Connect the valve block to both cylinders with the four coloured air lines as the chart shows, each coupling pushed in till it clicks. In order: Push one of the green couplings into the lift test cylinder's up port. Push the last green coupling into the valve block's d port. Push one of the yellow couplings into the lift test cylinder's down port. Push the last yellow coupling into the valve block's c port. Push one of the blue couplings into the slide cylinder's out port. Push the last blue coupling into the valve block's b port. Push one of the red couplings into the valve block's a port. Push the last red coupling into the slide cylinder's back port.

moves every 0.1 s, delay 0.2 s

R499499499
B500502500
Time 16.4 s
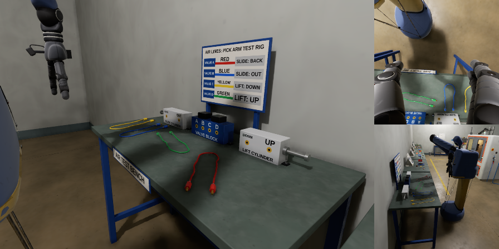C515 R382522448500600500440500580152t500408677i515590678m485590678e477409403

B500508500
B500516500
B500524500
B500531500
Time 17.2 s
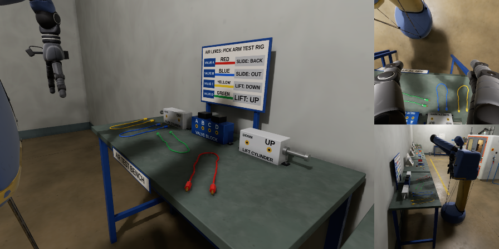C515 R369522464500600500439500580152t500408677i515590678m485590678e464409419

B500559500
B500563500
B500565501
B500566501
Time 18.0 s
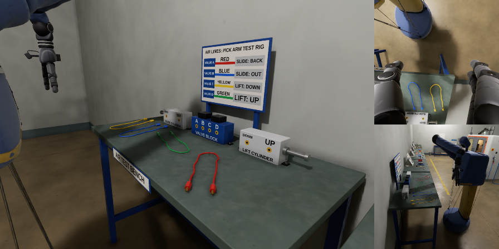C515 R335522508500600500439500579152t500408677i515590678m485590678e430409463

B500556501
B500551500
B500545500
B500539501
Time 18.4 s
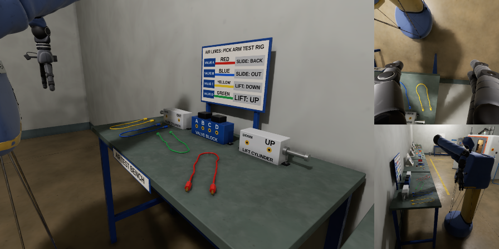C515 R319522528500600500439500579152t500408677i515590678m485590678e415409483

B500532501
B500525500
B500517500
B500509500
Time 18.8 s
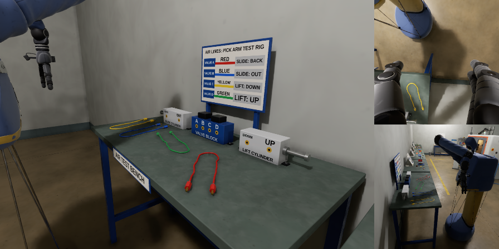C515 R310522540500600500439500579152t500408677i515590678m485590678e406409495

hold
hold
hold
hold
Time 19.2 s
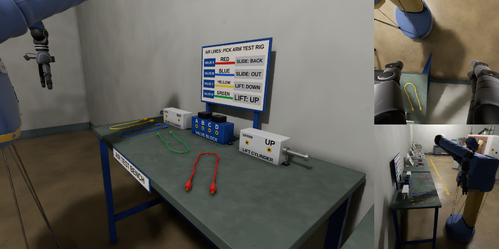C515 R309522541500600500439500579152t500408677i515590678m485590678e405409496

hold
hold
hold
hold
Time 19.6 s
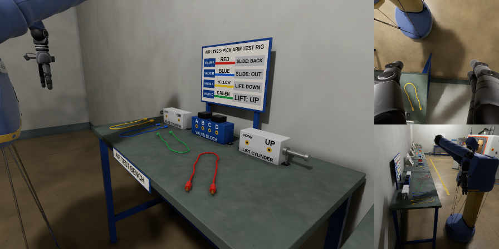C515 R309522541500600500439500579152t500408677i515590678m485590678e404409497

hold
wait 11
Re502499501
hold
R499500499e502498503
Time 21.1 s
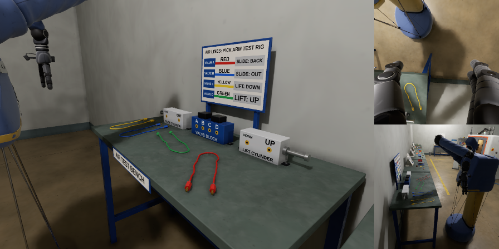C515 R309522541500600500439500579152t500408677i515590678m485590678e405408497

Re502498503
Re502497503
Re502498502
Re502497503
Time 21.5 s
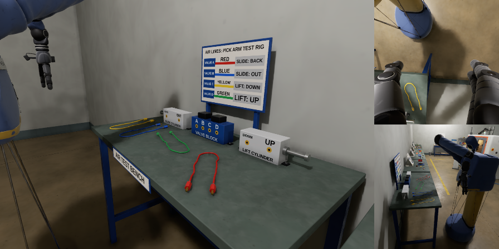C515 R309522541500600500439500579152t500408677i515590678m485590678e405407498

Re502496503
Re502496503
Re502496504
Re502495504
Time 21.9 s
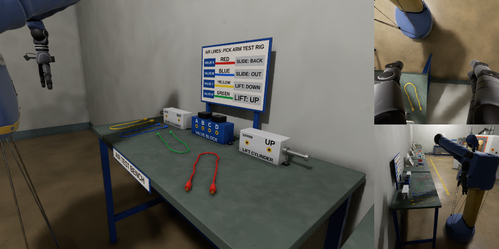C515 R309522541500600500439500579152t500408677i515590678m485590678e404405499

Re502495504
Re502496504
Re502495504
Re501495504
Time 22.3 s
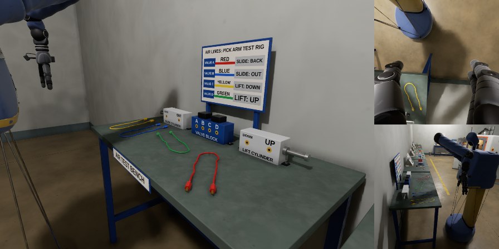C515 R309522541500600500439500579152t500408677i515590678m485590678e404403501

Re501494504
Re501494504
Re501495504
Re502495504
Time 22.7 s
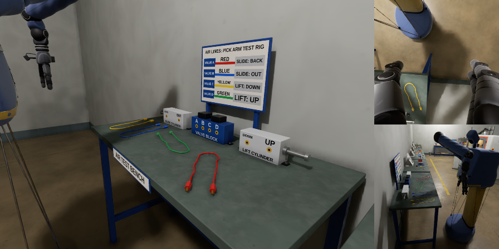C515 R309522541500600500439500579152t500408677i515590678m485590678e404400503

Re502495504
Re501495504
Re501495504
Re501495503
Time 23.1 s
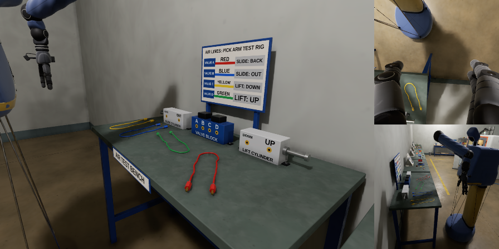C515 R309522541500600500439500579152t500408677i515590678m485590678e404398506

Re501495503
Re502496503
Re503498504
Re506509506
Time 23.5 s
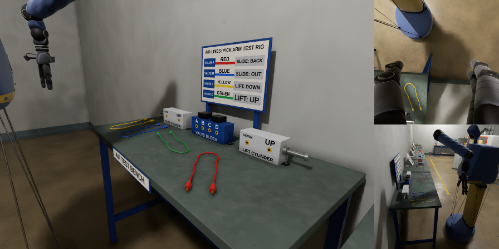C515 R309522541500600500439500579152t500408677i515590678m485590678e403395507

Re510520507
Re511525507
Re510524506
Re507521505
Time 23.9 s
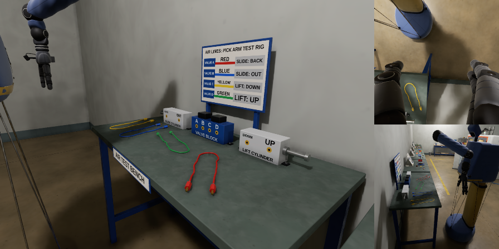C515 R309522541500600500439500579152t500408677i515590678m485590678e406402510

Re506519504
R499498499e505517503
Re504513502
hold
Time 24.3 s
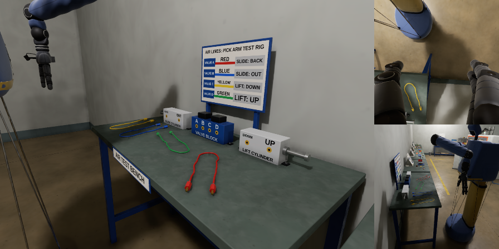C515 R309522541500600500439500579152t500408677i515590678m485590678e409411512

Re501507501
hold
hold
hold
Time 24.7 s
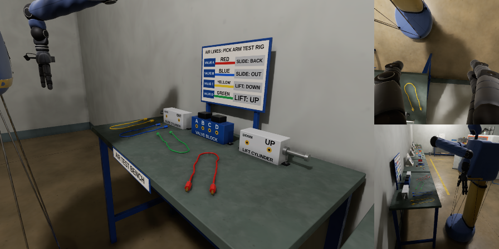C515 R309522541500600500439500579152t500408677i515590678m485590678e409414513

R507501497500498500500t500507500i500493500m500493500e506489495
R518504496500495500500t500512500i500488500m500488500e512474489
R535507495500492500500t500511500i500489500m500489500e521463481
R549510493500489500500t500509499i500490499m500490499e534473475
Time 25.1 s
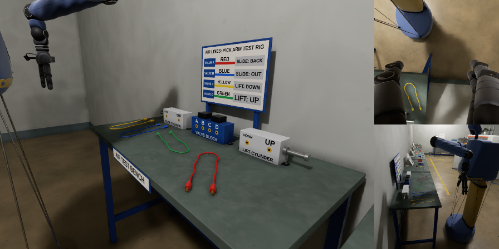C515 R311523541501600500437500578150t500413677i515585679m485585679e411408511

R557512491500487501500t500507499i500489499m500489499e546490471
R560514490500486501500t500506500i500489500m500489500
R562514491500485500500t500506500i500488500m500488500
R560515492500485500500t500507500i500488500m500488500
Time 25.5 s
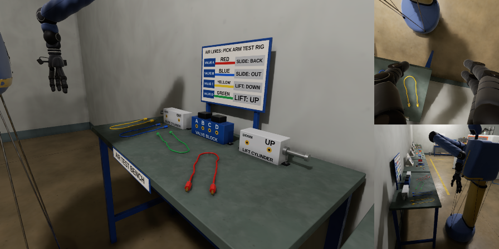C515 R336529538500600501422500563119t500426677i515568678m485568678e428401500

R558515492500486500500t500508500i500488500m500488500e540500467
R557515491500486499500t500508500i500488500m500488500e537500467
R557515491500486499500t500509500i500488498m500488498e535503467
R557515491500486499500t500509500i500488493m500488493e534504466
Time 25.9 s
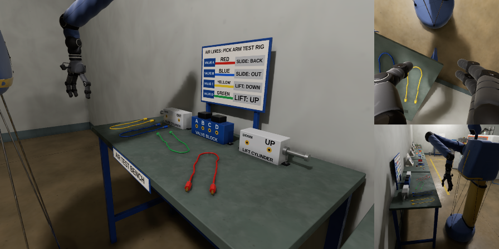C515 R360535535500600501411499546099t500434677i515555678m485555678e446401485

R558514492500486499500t500510500i500488487m500488487e537512463
R558514492500486500500t500510500i500488485m500488485
R558514490500486500500t500510497i500489490m500489490
R558514489500485499500t500512489i500490495m500490495
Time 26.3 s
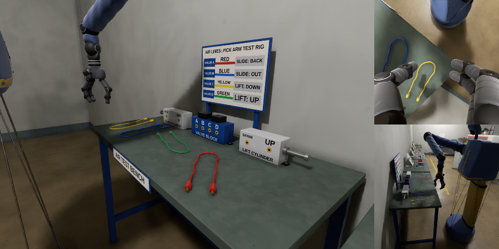C515 R390543531499600500403499523066t500447677i515536665m485536665e462406469

R558514490500485499500t500512484i500492498m500492498e522502466
R557515491500486499500t500512486e519503469
R557514493501486499500t500509492i500498500m500498500e517503470
R557512493501486499500t500507497e514502473
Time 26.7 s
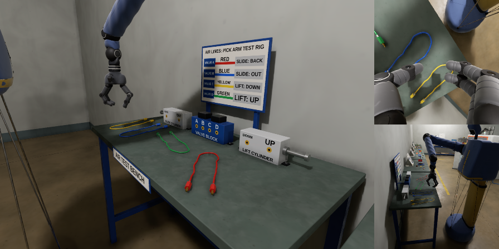C515 R413549527499600500400499503042t500462663i515526660m485527660e473407454

R558512493500486499500t500506499
R558514493500486499500t500495504i500498500m500498500
R558515492500486499500t500503501i500499500m500499500
R557516492501485499500e515520473
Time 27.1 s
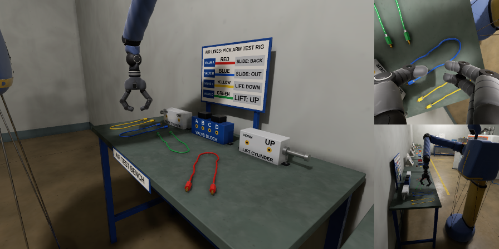C515 R443557524499600500402499478032t500470659i515525660m485525660e479408442

R556516492501485499500t500505498i500501500m500501500e514523475
R554517491500486499500e511522480
R545518493500489499500e508520486
R535520494501492499500e507525489
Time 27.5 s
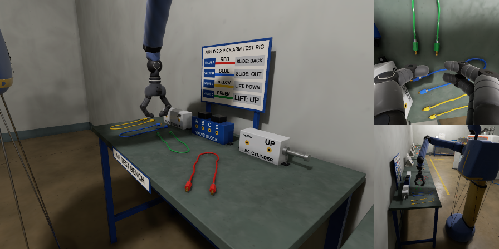C515 R466564521499600500409499459029t500473659i515525660m485525660e484416432

R519522497501495499500e506531492
R507523499500498499500e503530499
R500519500e500519505
R498512501e500511503
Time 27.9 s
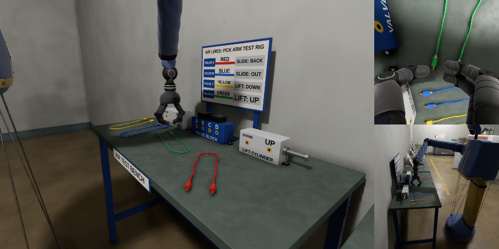C515 R479574519498600500414499449029t500473659i515525660m485525660e487427429

R498504501501500499500
hold
hold
hold
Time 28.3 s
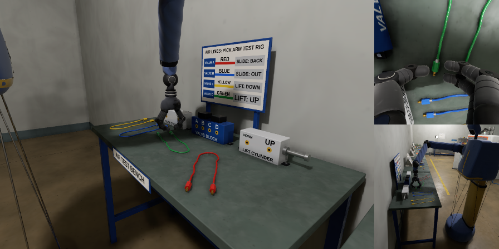C515 R479579519499600501414500449029t500473659i515525660m485525660e487429429

hold
hold
R498498501
R497498501
hold
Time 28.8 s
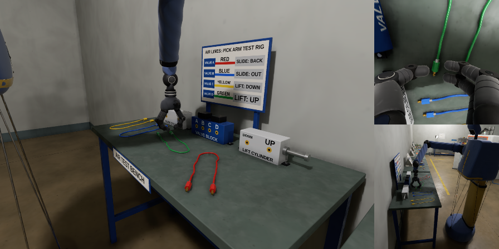C515 R479579519499600501414500449029t500473659i515525660m485525660e487429429

R498498500
hold
hold
R501503498500501500500
R504507496500503500500
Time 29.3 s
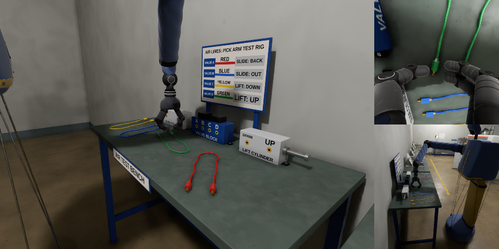C515 R479578519499600501414500449029t500473659i515525660m485525660e487429429

R503511496
R501513497
R500511498
R499507499
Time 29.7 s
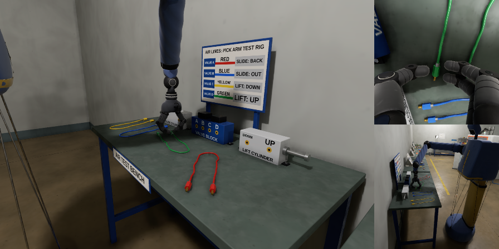C515 R481584517499600501413500451029t500473659i515525660m485525660e487433429

R498503500
R498501500500501500500
hold
hold
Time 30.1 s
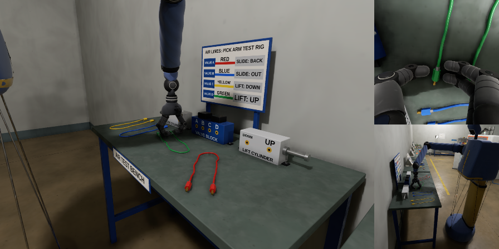C515 R481585517499600501413500452029t500473658i515525659m485525660e487434429

R498499500t500504501i500496501m500496501
R497498500
Rt500504500i500495500m500495500
Rt500503500i500495500m500495500
Rt500503500i500495500m500495500
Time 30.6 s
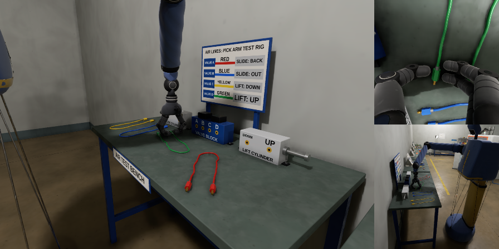C515 R481585517499600501412500452022t500477659i515522660m485522660e487434429

Rt500503500i500495500m500495500
Rt500503500i500495500m500495500
Rt500504500i500495500m500495500
Rt500499500i500495500m500499500
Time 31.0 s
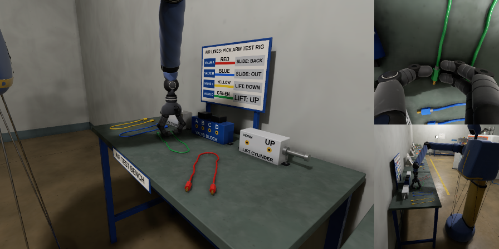C515 R480585517499600501412500452012t500481659i515515660m485515660e487434429

Ri500495500m500501500
Ri500494499m500501499
Ri500494499
Rt500506498i500497498m500495498
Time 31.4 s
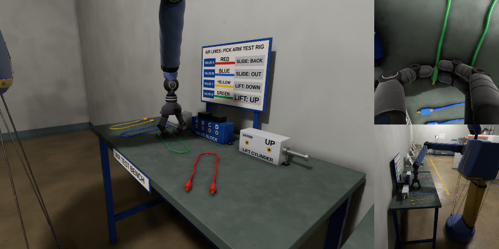C515 R480585517499600501412500452011t500479659i515511661m485515661e487434429

Rt500507497
R499498500t500507497i500497498m500495498
R499496500t500504498i500498498m500497499
R499492500
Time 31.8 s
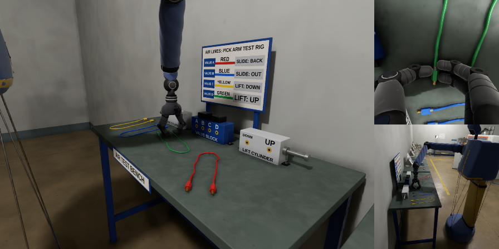C515 R480585517499600501412500452008t500481659i515510660m485514660e487434429

R500487499i500497499
R502482496500501499500
R507475489500504500500e503485487
R513469482500507500500
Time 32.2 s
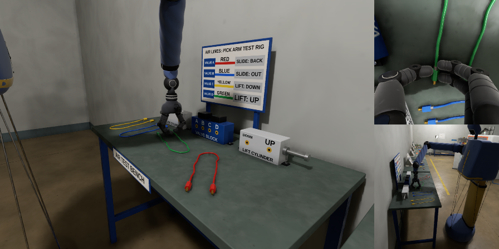C515 R481580516500600501412500452009t500481659i515511661m485514660e488431427

R518466476500510500500
R522464471499512500500
R522464469499512500500
R523468469499513500500e503483466
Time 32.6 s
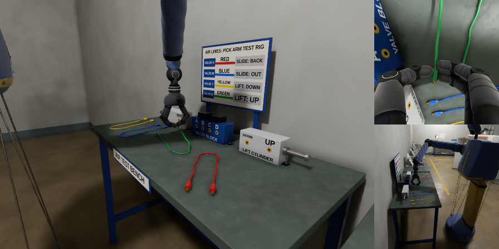C515 R488568508500600501407500463009t500481659i515510661m485514660e490422413

R525478466499514501500e503491464
R528486462499515501500e503498463
R530494460500516500500e502501464
R530499459500516500500
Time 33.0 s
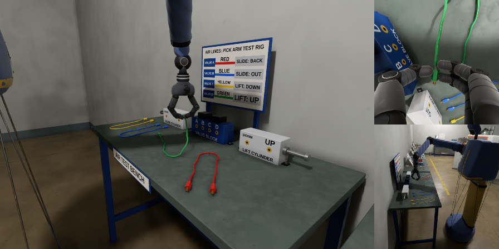C515 R501556491499600501401500486009t500481659i515510661m485514660e492417395

R530499459499516500500
R530498459499517500500
R529498459499516499500e499506469
R530499458500516499500e498505470
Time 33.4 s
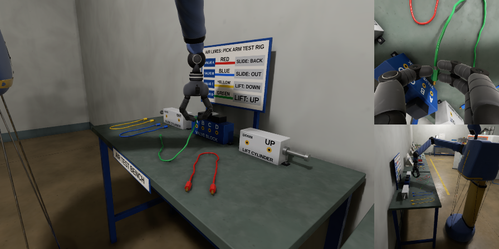C515 R516556472499600501401499512009t500481659i515510661m485514660e492419378

R531498458500516500500e497504470
R532499457499517500500e497509472
R532498457499517499500e497520471
R531498457499516499500
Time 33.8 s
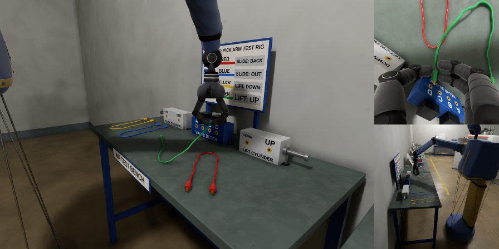C515 R530556454499600501407499537009t500481659i515511661m485514660e491420364

R530501457500516499500
R529505459500516499500
R528511460499516500500
R529513463499515500500e499510493
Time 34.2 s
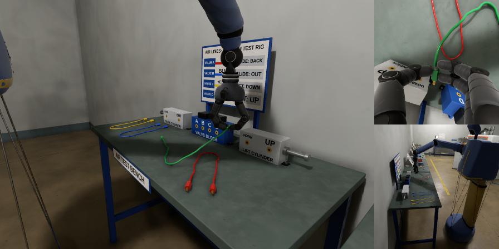C515 R545558434500600501419499559009t500481659i515511661m485514660e489427351

R528516468500513499500e500511498
R525517475500511499500
R520518486499508499500
R515516498499504499500
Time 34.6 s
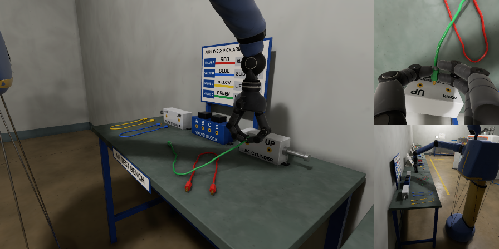C515 R556565421499600501432499573009t500481659i515511661m485514660e489431349

R511512506
R509507508
R506503506
R503500504
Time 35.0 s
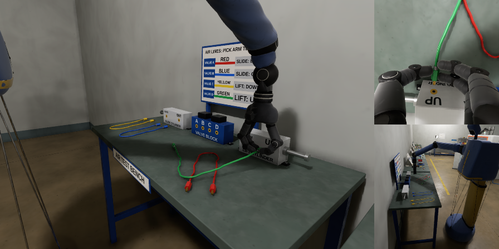C515 R564572420499600500436500577009t500481659i515511661m485514660e490436356

hold
R499498501501500499500
hold
hold
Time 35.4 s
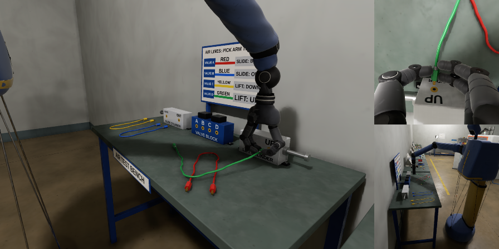C515 R566573422500600501436500577009t500481659i515510661m485514660e491436357

R501499502
R503500505499501501500
R504500506
R505500507
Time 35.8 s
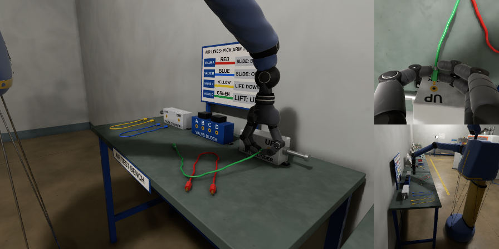C515 R567573423500600500436500577009t500481659i515510661m485514660e491437360

R504500505
R503500503
R502500503
R502500503
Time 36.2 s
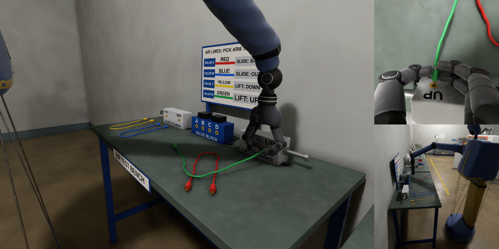C515 R569574425499600500437500577009t500481659i515510661m485514660e492438364

R502499503
hold
hold
R499498500
